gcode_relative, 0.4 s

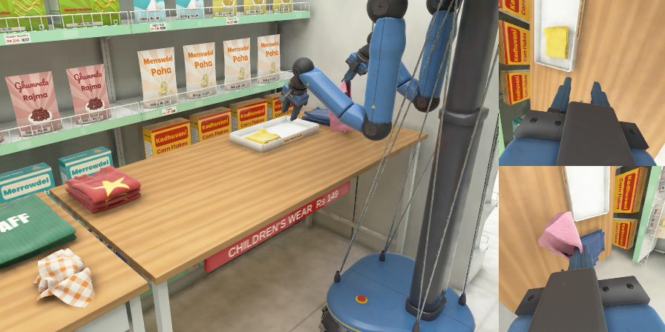R 446 -207 1066, 56 1 -83, 83 2 56, 3. L 448 190 1002, 44 -26 -86, -88 4 -47, 40. Base. Camera -519 1423 1454, 64 -66 -40, -72 -69 -1

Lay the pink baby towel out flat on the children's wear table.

T1 G91 G1 X8.4 Y37.3 Z11.5 A-0.1 B-2.0 C-1.1 S0.0
T2 G91 G1 X6.1 Y-18.2 Z6.0 A-1.3 B-1.1 C-0.3 S40.2
